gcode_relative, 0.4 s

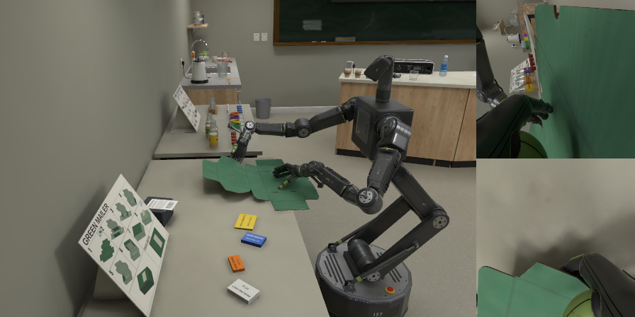R 728 -122 885, 33 94 -10, 28 -20 -94, 60, tips 15 9 124, 21 84 125, 4 85 125, -13 85 121, -27 87 109. L 497 25 811, 83 -3 -56, 1 100 -5, 96, tips 12 17 121, 19 -109 123, 4 -106 125, -13 -107 121, -28 -104 102. Base. Camera 753 1663 1610, -3 -93 -38, -100 4 -1

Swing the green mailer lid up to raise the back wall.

T1 G91 G1 X-3.4 Y1.5 Z1.1 A-0.9 B-0.8 C0.3 S51.7
T1 M100 (thumb) 0.5 11.1 -0.5
T1 M100 (index) 0.1 -6.5 0.2
T1 M100 (middle) 0.0 -2.3 0.1
T1 M100 (little) -1.1 -0.9 -0.8
T2 G91 G1 X-0.1 Y0.1 Z-2.1 A0.0 B0.0 C0.0 S95.0
T2 M100 (thumb) 1.8 -4.0 1.1
T2 M100 (index) 1.4 2.9 0.1
